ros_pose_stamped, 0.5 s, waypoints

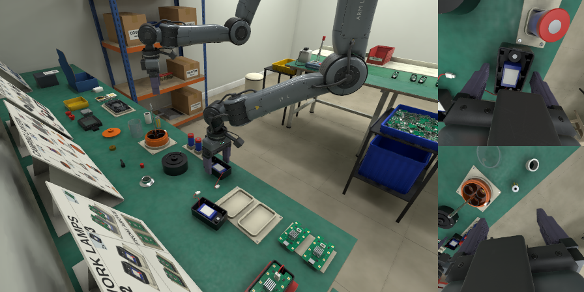R 530 -182 210, 0 0 -100, 0 -100 0, 94. L 327 167 31, 0 0 -100, -84 -55 0, 80. Base. Camera 440 815 575, -15 -81 -57, -98 18 0
right_pose: {position: {x: 0.5299, y: -0.1816, z: 0.2103}, orientation: {x: -1.000, y: 0.000, z: 0.000, w: 0.000}}
right_gripper: {position: 0.0940}
left_pose: {position: {x: 0.3270, y: 0.1665, z: 0.0308}, orientation: {x: -0.879, y: 0.477, z: 0.002, w: 0.001}}
left_gripper: {position: 0.0800}
base: {forward: 0.0000, left: 0.0000, turn_left: 0.000}

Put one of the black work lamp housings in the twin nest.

right_pose: {position: {x: 0.5299, y: -0.1818, z: 0.2103}, orientation: {x: -1.000, y: 0.000, z: 0.000, w: 0.000}}
left_pose: {position: {x: 0.3270, y: 0.1665, z: 0.0258}, orientation: {x: -0.879, y: 0.477, z: 0.000, w: 0.001}}
left_gripper: {position: 0.0520}
